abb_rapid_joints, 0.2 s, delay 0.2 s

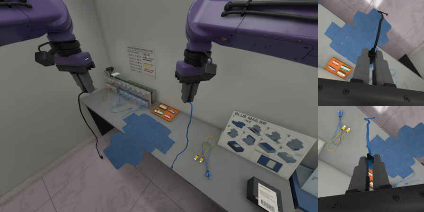R joints 160 17 47 83 10 -114 66, 450 -99 579, 4 1 -100, -22 97 0, 13. L joints 166 23 24 77 13 -117 47, 487 267 594, 4 0 -100, 15 99 0, 12. Torso joints 838. Base. Head 0 38. Camera 136 2 787, 79 0 -62, 0 -100 0
T_ROB_R: MoveAbsJ [160.1,17.2,47.2,83.1,10.1,-113.6,65.8], vmax, fine, tool0;
T_ROB_R: g_MoveTo 12.8;
T_ROB_L: MoveAbsJ [166.2,22.7,24.1,77.3,12.6,-117.5,47.2], vmax, fine, tool0;
T_ROB_L: g_MoveTo 12.4;
Set_torso [838.5];
Set_base [0.0,0.0,0.0];
Set_head [0.0,38.1];

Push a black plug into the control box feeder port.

T_ROB_R: MoveAbsJ [160.0,17.5,47.1,83.1,10.0,-113.5,65.6], vmax, fine, tool0;
T_ROB_R: g_MoveTo 0.1;
T_ROB_L: MoveAbsJ [165.9,22.3,24.3,76.9,12.8,-117.6,47.3], vmax, fine, tool0;
T_ROB_L: g_MoveTo 0.0;
Set_base [-74.3,-7.4,12.0];
